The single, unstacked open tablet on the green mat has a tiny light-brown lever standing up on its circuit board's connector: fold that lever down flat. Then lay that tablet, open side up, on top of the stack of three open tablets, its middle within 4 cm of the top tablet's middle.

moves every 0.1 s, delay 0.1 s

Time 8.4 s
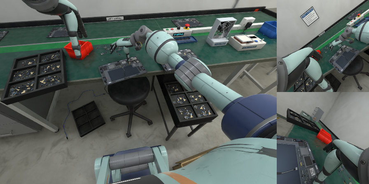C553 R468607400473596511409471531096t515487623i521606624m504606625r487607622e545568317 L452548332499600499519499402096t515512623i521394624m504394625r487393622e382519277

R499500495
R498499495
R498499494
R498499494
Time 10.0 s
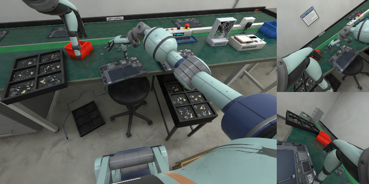C553 R465603399473596511409471531096t515488623i521606624m504606625r487607622e544567318 L452548332499600499519499402096t515512623i521394624m504394625r487393622e382519277

R505498486509493493500t500509501i500493501m500493500r500493500e504497501
R508498482513489488500t500512501i500490501m500490500r500490500
R509497480516487486500t500512501i500490500m500489500r500489500
R509498477517485484500i500490500m500489500r500489500
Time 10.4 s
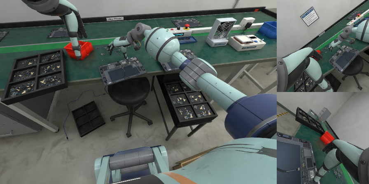C553 R468603394485596525403482513081t515499625i521595626m504596625r488596622e552569317 L452548332499600499519499402096t515512623i521394624m504394625r487393622e382520277

R509498477517485484500i500490500m500489500r500489500
R508497477517485484500t500502498i500490500m500489500r500490500
R509498476517485484500t500505499i500489500m500489500r500490500
R510497475517485484500t500508500i500489500m500489500r500489500
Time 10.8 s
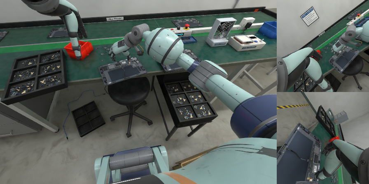C553 R473602386499588548401505489062t515506624i521582625m504582625r488583622e561570317 L452548332499600499519499402096t515512623i521394624m504394625r487393622e382520277

R511496475517485484500t500510500i500489500m500489500r500489500
R511496475517485484500t500511500i500489500m500489500r500489500
R510497476517485484500t500511500i500489500m500489500r500489500
R510499476517486484500t500510500i500494500m500495500r500495500
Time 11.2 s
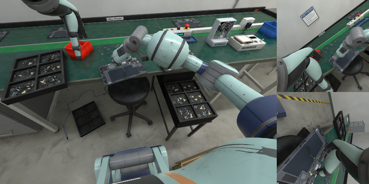C553 R477600377504572569410533472035t515518624i521568626m504569625r488569622e568569317 L452548332499600499519499402096t515512623i521394624m504394625r487393622e382520277

R512500477517486483500t500511500i500496500m500496500r500496500
R512501476517485483500t500503499i500496499r500498500
R511502476517485484500t501514496i500490497m500494498
R511503476517485484500t500501500i501500500m500499500
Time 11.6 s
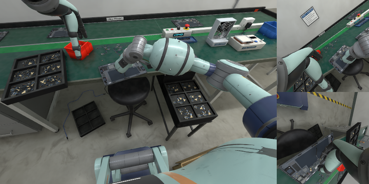C553 R482600369503553585425558467023t515526624i521563625m504565625r488565622e573568316 L452548332499600499519499402096t515512623i521394624m504394625r487393622e382520277

R511505477517485484500t500501500i500501500m500499500
R512507479517485484500t500507498i500498499m500498499
R512510480517486484500t499499501i500502501m500501501
R511513482517486484500t500503500i500499500m500499500
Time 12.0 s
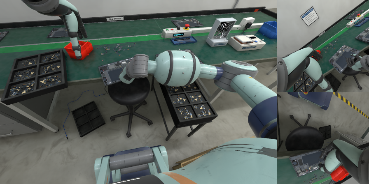C553 R486602360492530595449581471012t516533622i521560624m504562624r488565622e579567315 L452548332499600499519499402096t515512623i521394624m504394625r487393622e382520277

R510515484517486484500t499495502i500505501m500503501
R509517488518485484500
R507519492518485484500i500503501
R506520497518486484500
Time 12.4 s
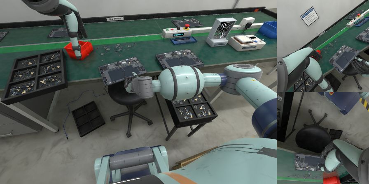C553 R490609355473505596478597489020t515530624i521564625m504564625r488565622e584569312 L452548332499600499519499402096t515512623i521394624m504394625r487393622e382520277

R503520501518487485500
R501517504514489488500
R499512505510492491500e496500503
R500505503505496495500
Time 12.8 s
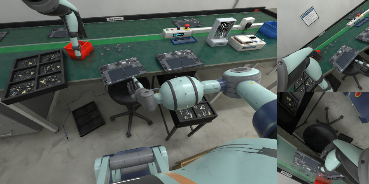C553 R490615356459492591494600506020t515529624i521565626m504565625r488565622e585571311 L452548332499600499519499402096t515512623i521394624m504394625r487393622e382520277

hold
hold
hold
R497499505
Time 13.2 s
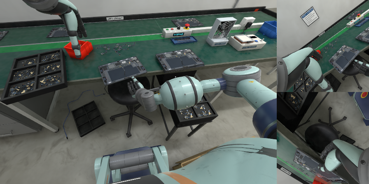C553 R490616356456491590497600509020t515529624i521565626m504565625r488565622e585570312 L452548332499600499519499402096t515512623i521394624m504394625r487393622e382519277

R494499510
R493498513
R494499513
R496499510
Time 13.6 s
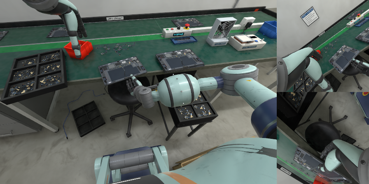C553 R487615361457491590497600509020t515529624i521565626m504565625r488565622e583569313 L452548332499600499519499402096t515512623i521394624m504394625r487393622e382519277

R497499506
hold
R500499500501500500500
R500499500
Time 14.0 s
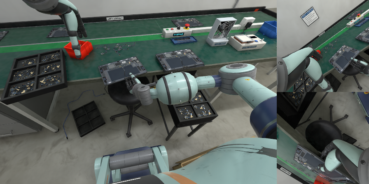C553 R486616363457491590497600509020t515529624i521564626m504565625r488565622e581569313 L452548332499600499519499402096t515512623i521394624m504394625r487393622e382519277

hold
Rt500502500i500498500m500498500r500498500
Rt500505500i500495500m500495500r500495500
Rt500505500i500494500m500495500r500495500
Rt500505500i500494500m500495500r500495500
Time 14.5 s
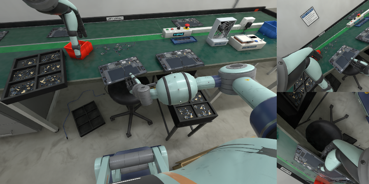C553 R486616363457490590497600509017t515531624i521563626m504563625r488563622e581569313 L452548332499600499519499402096t515512623i521394624m504394625r487393622e382519277

Rt500504500i500494500m500495500r500495500
Rt500504500i500494500m500495500r500495500
Rt500504500i500493500m500495500r500494500
Rt500505500i500498499m500499499r500494500
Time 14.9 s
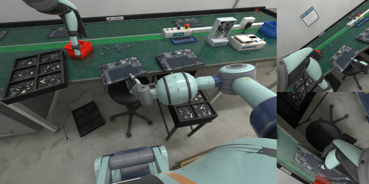C553 R486616363457490590497600509005t515536624i521557626m504557626r488557622e581569313 L452548332499600499519499402096t515512623i521394624m504394625r487393622e382519277

R500496500t500501499i500496498m500499499r500495500
R500487499t502516494i499489496m500496498r500497499
R500477498t504529486i498481492m500491496r501494497
R500474498t506538479i498477489m501489495r501492496
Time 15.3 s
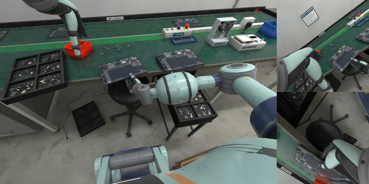C553 R486612363457490590497600509001t515538624i521554626m504554625r487553623e582567314 L452548332499600499519499402096t515512623i521394624m504394625r487393622e382519277

R499476498r501493497
R499484498t505537479i495478489
Rt504535481i497476488
hold
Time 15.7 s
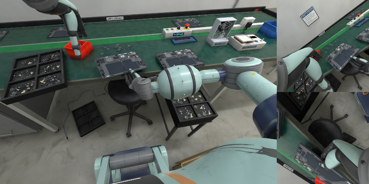C553 R486605363456491590497600509000t516540623i521554626m505553624r487551622e582564315 L452548332499600499519499402096t515512623i521394624m504394625r487393622e382519277

R500499499501500501500
R500498499
R502498499
R510497499501502500500
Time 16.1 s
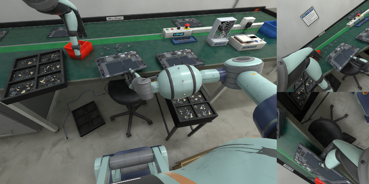C553 R486605363457491590497600509000t516540623i522553626m505553625r487551622e583564315 L452548332499600499519499402096t515512623i521394624m504394625r487393622e382519276

R520497499500503499500
R534497499500505498500
R544497499499507497500
R549496500499507497500e530487489
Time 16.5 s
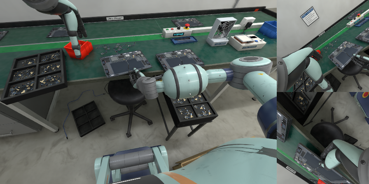C553 R494604363460492591499600508000t516540623i522553626m505553625r487551622e588562313 L452548332499600499519499402096t515512623i521394624m504394625r487393622e382519276

R551496501500506497500
R552496503500505498500r502493497
R553497505500504499500
R553498507
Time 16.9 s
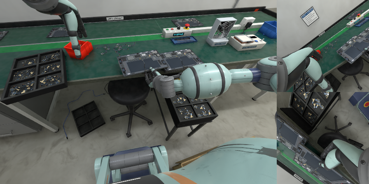C553 R519604365469496595505600506000t516540623i522553626m505553625r488551622e608555304 L452548332499600499519499402096t515512623i521394624m504394625r487393622e382519277

R553500508501501500500
R554501508
R556500508500501500500
R555499508
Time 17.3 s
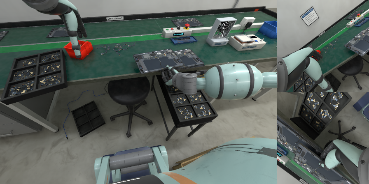C553 R539604369470496595506600506000t516540623i522553626m505553625r488551622e620551293 L452548332499600499519499402096t515512623i521394624m504394625r487393622e382519277

R553498508501501500500
R551499508
R547502508
R535507506
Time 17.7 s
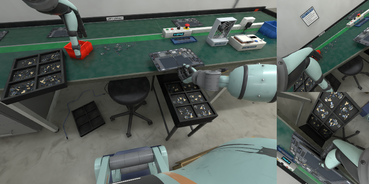C553 R562604373471496596506600506000t516540623i522553626m505553625r488551622e630546279 L452548332499600499519499402096t515512623i521394624m504394625r487393622e382519277

R523511504
R512511502
R505508501
hold
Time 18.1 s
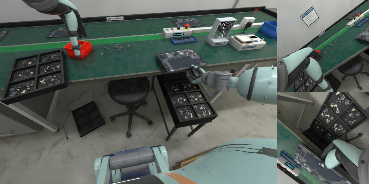C553 R573608376471496596506600506000t516540623i522553626m505553625r488551622e633546275 L452548332499600499519499402096t515512623i521394624m504394625r487393622e382519277

R500500498
R500499498
Rt503534481
R500499499500500499500t502527487i498481491m500493496r500495498
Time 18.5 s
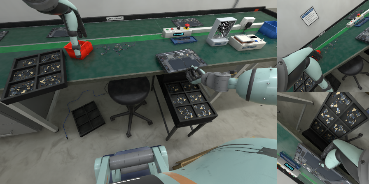C553 R573610376471496596506600506000t516540623i522553626m505553625r488551622e633546275 L452548332499600499519499402096t515512623i521394624m504394625r487393622e382519277

Rt500509497i499494498m500498499r500498499
Rt500499500i501500500m500501500r500501500
Ri502501500
Ri501501500m500501500r501501500
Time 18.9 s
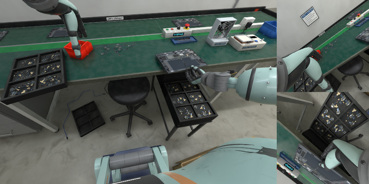C553 R573610376471497596508600505002t516538624i521555626m505554625r488552622e632546275 L452548332499600499519499402096t515512623i521394624m504394625r487393622e382519277

Rt500500499m500501500r500501500
Rt500498500i500502500m500503500r500503500
Rt500493500i500510500m500507500r500508499
Rt499490501i500512498m500511500r500513499
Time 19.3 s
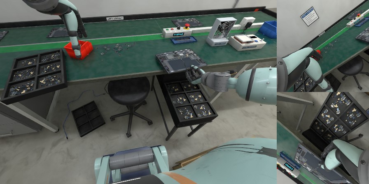C553 R573610376471497596507600506007t516535624i522558626m505558625r488556622e633546275 L452548332499600499519499402096t515512623i521394624m504394625r487393622e382519277

Ri499514497
Ri499511498
Ri499502500m499501500
R500500497i500496501
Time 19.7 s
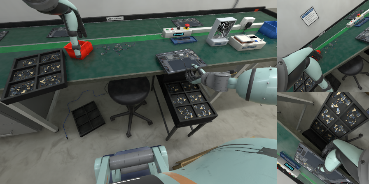C553 R573610376471497596507600506026t515528624i521572624m505567625r488567621e633546275 L452548332499600499519499402096t515512623i521394624m504394625r487393622e382519277

R503499490i500495501
R506498481
R508496473
R509495469
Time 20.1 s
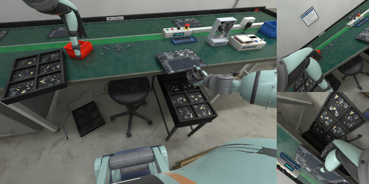C553 R575609371471497596507600505024t515527624i521567625m504566625r488567621e634545272 L452548332499600499519499402096t515512623i521394624m504394625r487393622e382519277

R508497471
R506498478
R503499488
R501500495
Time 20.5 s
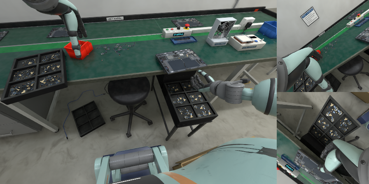C553 R578608361471497596507600505024t515527624i521567625m504566625r488567621e638543263 L452548333499600499519499402096t515512623i521394624m504394625r487393622e382519277

hold
hold
hold
hold
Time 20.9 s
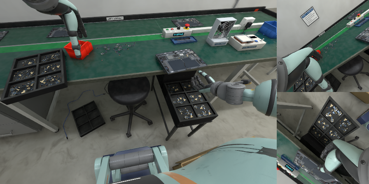C553 R578608360471497596507600505024t515527624i521567625m504566625r488567621e638542262 L452548332499600499519499402096t515512623i521394624m504394625r487393622e382519277

hold
hold
hold
hold
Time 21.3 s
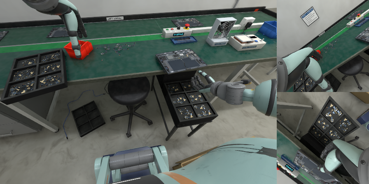C553 R578608360471497596507600505024t515527624i521567625m504566625r488567621e638542262 L452548332499600499519499402096t515512623i521394624m504394625r487393622e382519277

done
